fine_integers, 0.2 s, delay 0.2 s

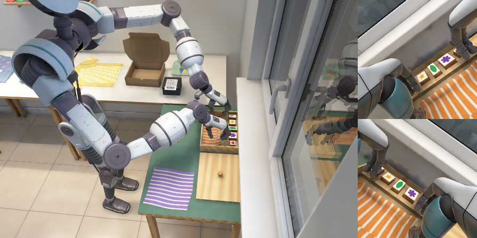R 740 26 80, -1 2 -100, 98 21 0, 40, tips 21 28 153, 30 88 154, 6 88 155. L 722 206 80, 1 2 -100, -100 -6 -1, 42, tips 21 -27 153, 29 -89 154, 6 -89 154. Camera 837 -1026 1270, -20 68 -71, 97 23 -5
73968,2582,7982,-19627,-24265,-170,3965,2136,2814,15342,2985,8806,15448,585,8832,15468,72235,20595,7951,-22703,21380,87,4156,2126,-2712,15305,2946,-8917,15445,593,-8899,15445

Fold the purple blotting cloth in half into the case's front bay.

70326,-1882,10322,-19851,-24203,-75,4578,2142,2548,15339,2982,9068,15446,587,9096,15466,68714,16152,10289,-22505,21676,142,4604,2133,-2426,15303,2943,-9162,15442,596,-9111,15442
